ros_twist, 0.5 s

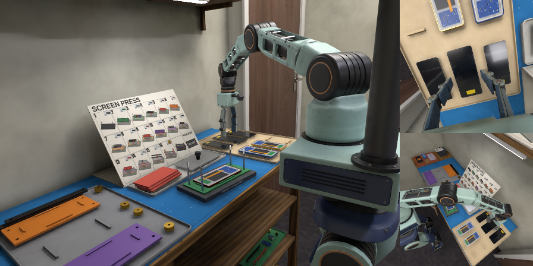R 581 -388 53, 0 0 -100, 2 100 0, 81. Base. Camera -136 731 430, 60 -75 -28, -79 -61 -5

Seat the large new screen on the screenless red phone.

twist: {linear: {x: -0.001, y: -0.002, z: -0.014}, angular: {x: 0.00, y: 0.00, z: 0.00}}
gripper: {position: 0.081}
cmd_vel: {linear: {x: 0.000, y: 0.000}, angular: {z: 0.000}}
